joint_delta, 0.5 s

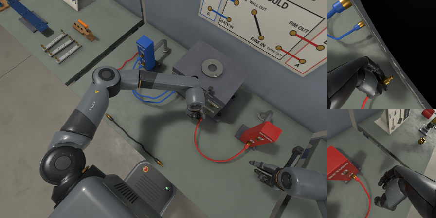R joints 108 95 -117 111 -82 68 -62, 485 -279 195, 7 54 -84, 9 -84 -54, 31, tips 17 23 123, 26 71 125, 6 71 125, -13 40 66. L joints 72 44 -81 80 -94 66 -38, 571 9 67, 9 -70 -71, -2 -71 70, 11, tips 17 -34 123, 25 -62 125, 6 -61 124, -14 -43 56. Torso joints 715. Base. Camera 250 6 871, 27 21 -94, 62 -78 0

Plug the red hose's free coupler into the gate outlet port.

R500500500500500500500501t500500500i501500500m500501501r500500500 L501490502478504501487489t506465483i498520492m500517491r500500500 B500500500
